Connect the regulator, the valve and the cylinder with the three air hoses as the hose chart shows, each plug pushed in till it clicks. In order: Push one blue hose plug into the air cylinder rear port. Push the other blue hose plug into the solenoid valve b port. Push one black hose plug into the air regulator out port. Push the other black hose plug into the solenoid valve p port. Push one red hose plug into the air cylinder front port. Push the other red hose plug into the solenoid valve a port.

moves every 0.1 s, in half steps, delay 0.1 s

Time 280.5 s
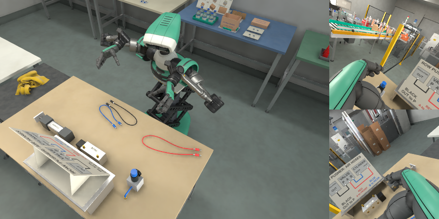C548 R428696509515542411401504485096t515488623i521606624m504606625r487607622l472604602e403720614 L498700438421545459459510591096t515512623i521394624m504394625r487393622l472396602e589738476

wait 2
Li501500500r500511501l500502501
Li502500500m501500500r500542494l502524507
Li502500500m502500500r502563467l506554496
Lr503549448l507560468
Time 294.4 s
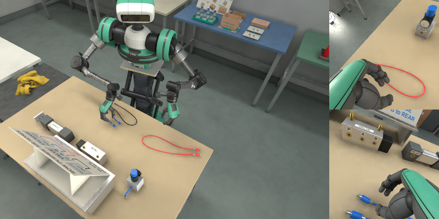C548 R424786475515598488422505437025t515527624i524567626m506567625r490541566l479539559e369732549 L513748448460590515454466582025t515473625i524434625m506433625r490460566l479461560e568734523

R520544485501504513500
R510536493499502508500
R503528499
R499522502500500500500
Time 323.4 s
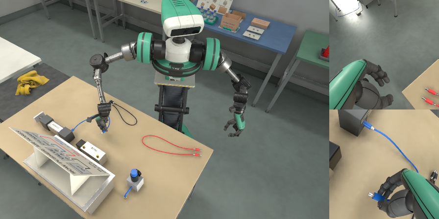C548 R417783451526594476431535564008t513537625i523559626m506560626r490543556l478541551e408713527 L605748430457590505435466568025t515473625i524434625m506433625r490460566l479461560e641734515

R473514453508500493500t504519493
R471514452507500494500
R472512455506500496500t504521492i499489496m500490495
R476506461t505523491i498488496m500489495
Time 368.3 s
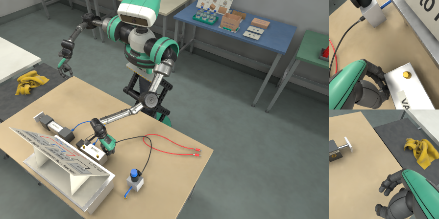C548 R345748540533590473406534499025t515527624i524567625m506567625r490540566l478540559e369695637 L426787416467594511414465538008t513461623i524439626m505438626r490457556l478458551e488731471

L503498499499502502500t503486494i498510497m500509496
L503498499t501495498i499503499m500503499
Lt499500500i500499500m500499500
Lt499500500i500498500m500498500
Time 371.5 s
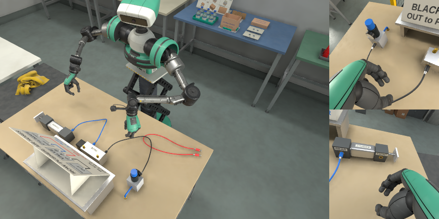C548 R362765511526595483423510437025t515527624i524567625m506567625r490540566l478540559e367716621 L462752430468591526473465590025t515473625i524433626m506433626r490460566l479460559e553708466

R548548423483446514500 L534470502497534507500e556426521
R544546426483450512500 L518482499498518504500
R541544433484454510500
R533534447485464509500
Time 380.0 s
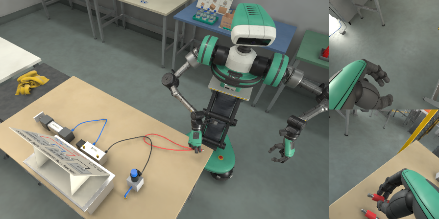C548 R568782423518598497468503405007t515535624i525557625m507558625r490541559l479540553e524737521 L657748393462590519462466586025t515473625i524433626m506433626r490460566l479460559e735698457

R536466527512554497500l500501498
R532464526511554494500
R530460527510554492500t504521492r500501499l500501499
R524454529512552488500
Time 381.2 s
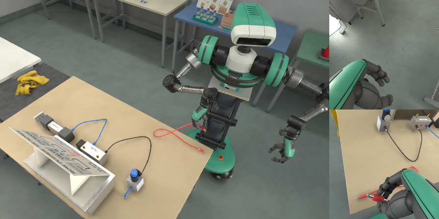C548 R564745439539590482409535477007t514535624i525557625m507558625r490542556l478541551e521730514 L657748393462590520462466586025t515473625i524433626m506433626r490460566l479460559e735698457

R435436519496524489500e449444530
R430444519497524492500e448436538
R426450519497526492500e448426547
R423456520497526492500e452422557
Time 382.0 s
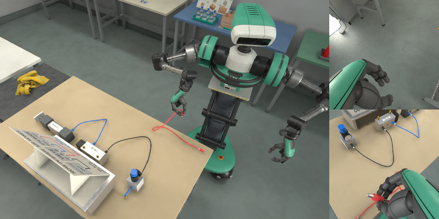C548 R531725446537584460411544510007t515535624i525557625m507558625r490543556l478542551e503703535 L657748393462590519462466586025t515473625i524433626m506433626r490460566l479460559e735698457

R417480524496526498500
R415484528498526499500
R416486530498526499500
R417486533496526498500t504522492m500492496
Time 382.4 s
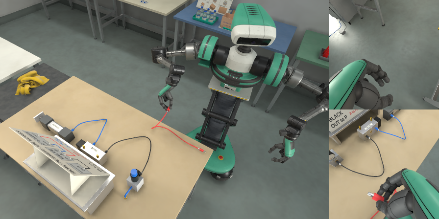C548 R512721452530582452415546526007t517534624i524557625m506556624r490543556l478542551e501698546 L657748393462590520462466586025t515473625i524433626m506433626r490460566l479460559e735698457

R420488536496526500500
R421492539496526500500
R420494541496526500500
R421494544496526500500
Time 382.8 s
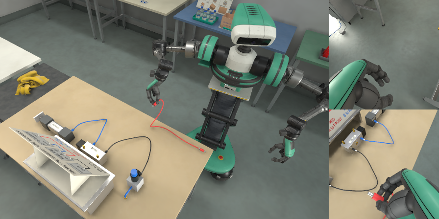C548 R494719459520580444422548541007t517534624i524557625m506556624r490543556l478542551e502693557 L657748393462590520462466586025t515473625i524433626m506433626r490460566l479460559e735698457

R425494541496524500500t502522491
R439494534498520499500
R454496525498516499500
R474498515
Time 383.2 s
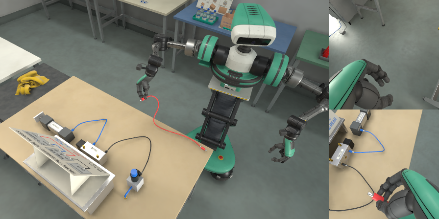C548 R480718466512579439430550551007t516535624i524557625m506556624r490543556l478542551e504688564 L657748393462590519462466586025t515473625i524433626m506433626r490460566l479460559e735698457

hold
hold
hold
hold
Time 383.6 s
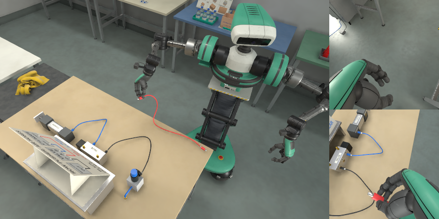C548 R479718467511579439430550551007t516535624i524558625m506556624r490543556l478542551e504688565 L657748393462590519462466586025t515473625i524433626m506433626r490460566l479460559e735698457

Rt501521492 B500499500
B500495500
B501490501
B501485502
B502480502
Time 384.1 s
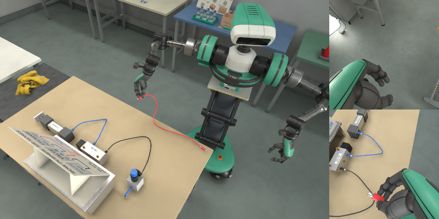C548 R477718467511579439430549551007t516535624i524557625m506556624r490543556l478542551e500688566 L655748394462590519462465586025t515473625i524433626m506433626r490460566l479460559e732698458

B502475502
B502471503
B503467503
B504462504
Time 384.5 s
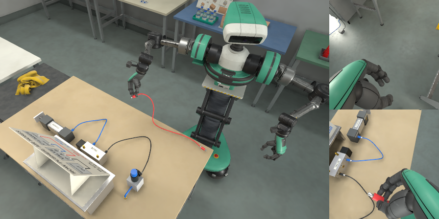C548 R466718470511579439429549551007t516535624i524557625m506556624r490543556l478542551e488688569 L645748398462590519462466586025t515473625i524433626m506433626r490460566l479460559e721698463

B503457504
B503454504
B504451505
B505448505
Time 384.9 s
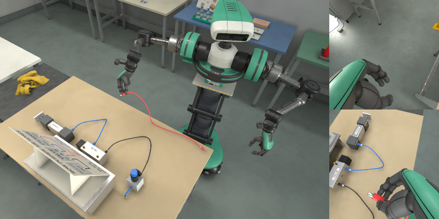C548 R448718475512579439429549550007t515535624i524557625m506556624r490543556l478542551e469688574 L628748405462590519461466585025t515473625i524433626m506433626r490460566l479460559e703698471

B505445505
B505443505
B505441506
B505439506
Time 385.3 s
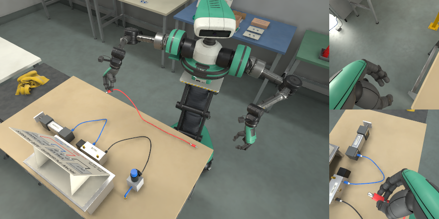C548 R426718480513579440428549549007t515535624i524557625m506556624r490543556l478542551e444688579 L607748413461590518459466585025t515473625i524433626m506433626r490460566l479460559e680698481

B505438506
B505438506
B506438506
B506438506
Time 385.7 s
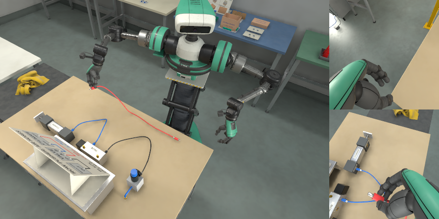C548 R401718485514579440427550547007t515535624i524557625m506556624r490543556l478542551e417688585 L583748422461590517458466584025t515473625i524433626m506433626r490460566l479460559e655698491

B505439506
B505440505
B505442505
B505444506
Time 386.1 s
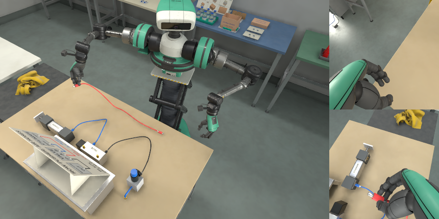C548 R376718490515579440426550546007t515535624i524557625m506556624r490543556l478542551e391688590 L560748430461590517456466583025t515473625i524433626m506433626r490460566l479460559e630698500

B504446505
B504448505
B504452505
B504456504
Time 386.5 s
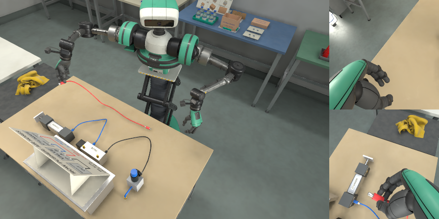C548 R355718494517579440426550545007t515535624i524557625m506556624r490543556l478542551e369688594 L539748437460590516455466582025t515473625i524433626m506433626r490460566l479460559e609698508

Rt501521492m499492496 B503459503
B503463504
B503468503
B503472502
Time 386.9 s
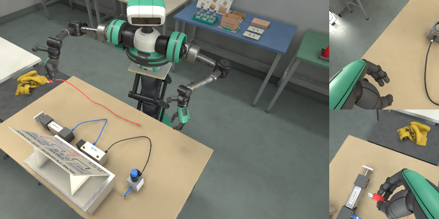C548 R339718497517579441425550544007t514535624i524557625m505557624r490543556l478542551e353688597 L524748441460591515454466582025t515473625i524433626m506433626r490460566l479460559e594698513

B502477502
Rt503522492m500491496 B501482502
B501487501
B501492501
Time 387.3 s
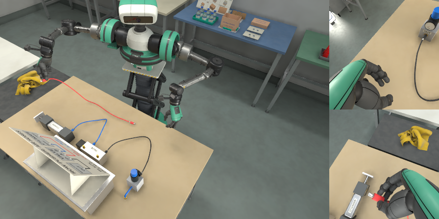C548 R330718498518579441425550544007t514535624i524557625m506557625r490543556l478542551e344688598 L515748444460591515453466582025t515473625i524433626m506433626r490460566l479460559e586698516

hold
hold
hold
hold
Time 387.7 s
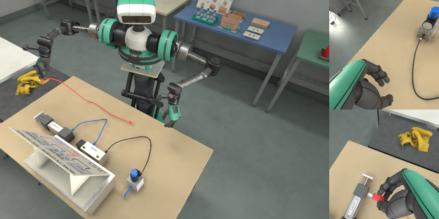C548 R329718498518579441425550544007t514535624i524557625m506557625r490543556l478542551e344688598 L514748444460590515453466582025t515473625i524433626m506433626r490460566l479460559e585698516

hold
R499504502
R503522503504500500500
R508546506508500497500
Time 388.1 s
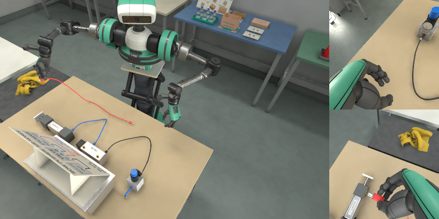C548 R329719498517579441425549544007t514535624i524557625m506557625r490543556l478542551e344688598 L514748444460590515453466582025t515473625i524433626m506433626r490460566l479460559e585698516

R516574509512502497500
R518596513517502497500
R518604513517502497500
R518606513517502497500
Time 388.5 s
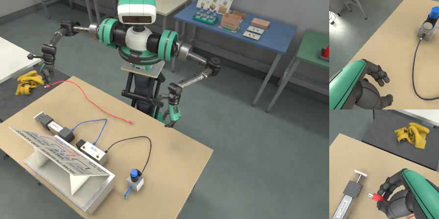C548 R332737501519584449426546549007t515535624i524557625m506557625r490543556l478542551e343691597 L515748444460590515453466582025t515473625i524433626m506433626r490460566l479460559e585698516

R518604513518502495500
R517600510518502495500
R516594507515502496500
R515590507515500496500
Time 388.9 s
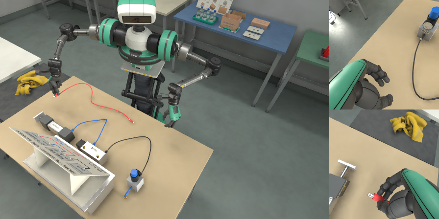C548 R336760503521589460429542556007t515535624i524557625m506557625r490543556l478542551e343699592 L514748444460590515453466582025t515473625i524433626m506433626r490460566l479460559e585698516

R515584505515500496500
R515576500515500496500
R512564499513500495500
R509548500510500498500
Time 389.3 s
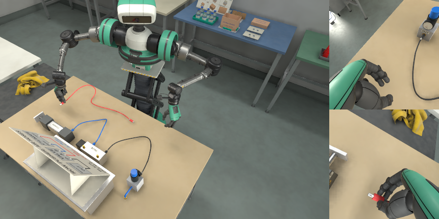C548 R339778504524592471430538561007t515535624i524557625m506557625r490543556l478542551e345708585 L514748444460590515453466582025t515473625i524433626m506433626r490460566l479460559e585698516

R506526501
R502508501502500501500
hold
hold
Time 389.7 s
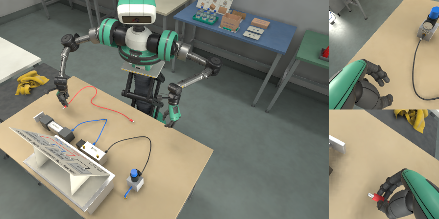C548 R340783504525593474430536562007t515535624i524557625m506557625r490543556l478542551e345710584 L514748444460590515453466582025t515473625i524433626m506433626r490460566l479460559e585698516

R492502483
R482508468e504512471
R476512456
R473514453
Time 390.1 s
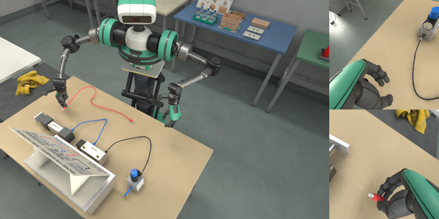C548 R338784500525593474430536562007t515535624i524557625m506557625r490543556l478542551e347713578 L514748444460590515453466582025t515473625i524433626m506433626r490460566l479460559e585698516

R473514453499500502500
R474510455
R476506461
R480502467
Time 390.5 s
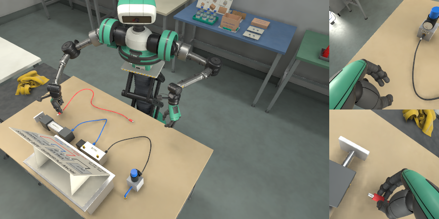C548 R332787489525593474430536562007t515535624i524557625m506557625r490543556l478542551e350717568 L514748444460590515453466582025t515473625i524433626m506433626r490460566l479460559e585698516

R482500472
R484500477
R489500482
R492500488
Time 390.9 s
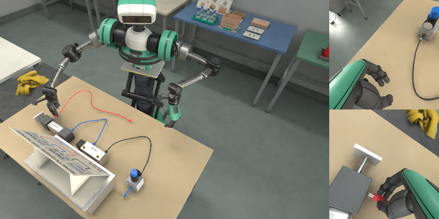C548 R328787484525593474430536562007t515535624i524557625m506557625r490543556l478542551e352718562 L514748444460590515453466582025t515473625i524433626m506433626r490460566l479460559e585698516

R493498490
R494498493
R494498493
R495500491
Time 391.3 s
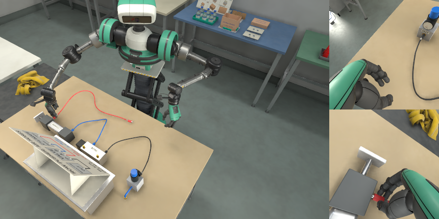C548 R327787482525593474430536562007t514535624i524557625m506557625r490543556l478542551e353718560 L515748444460590515453466582025t515473625i524433626m506433626r490460566l479460559e585698516

R495500491497498501500
hold
hold
hold
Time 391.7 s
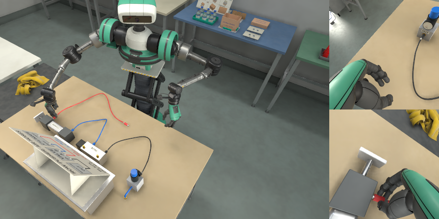C548 R327787482525593474430536561006t513536624i523557625m506558625r490543556l478542551e353718561 L515748444460590515453466582025t515473625i524433626m506433626r490460566l479460559e585698516

R502498496
R505498502
R508498510
R512500521
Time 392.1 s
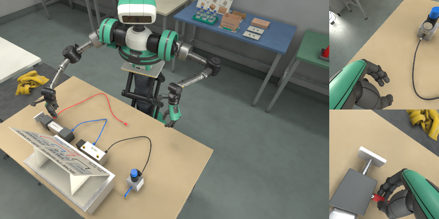C548 R328787482524593473429536561007t514535624i524557625m506558625r490543556l478542551e352718563 L515748444460590515453466581025t515473625i524433626m506433626r490460566l479460559e585698516

R516498527
R516498527
R510498516
hold
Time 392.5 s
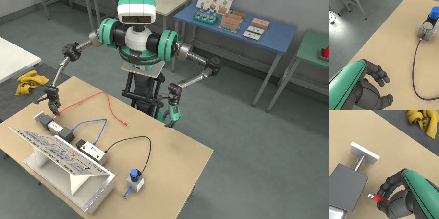C548 R331787488524593473429536561007t514535624i524557625m506558625r490543556l478542551e350718568 L515748444460590515453466582025t515473625i524433626m506433626r490460566l479460559e585698516

hold
hold
hold
R495500491501502498500
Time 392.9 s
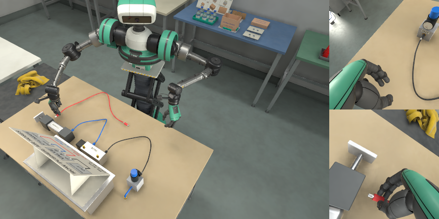C548 R331787488524593473429536561007t514535624i524557625m506558625r490543556l478542551e350718568 L514748444460590515453466581025t515473625i524433626m506433626r490460566l479460559e585698516

R491500481501504498500
R490500478502504501500t505522491i498488496m500489495
R491502481
R491500485499502502500
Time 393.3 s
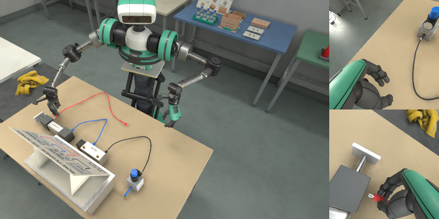C548 R329787484524593474431536563007t515535624i524557626m507557625r490543556l478542551e352719562 L514748444460590515453466582025t515473625i524433626m506433626r490460566l479460559e585698516

R492500490
R493498492
R495498491
R494498489
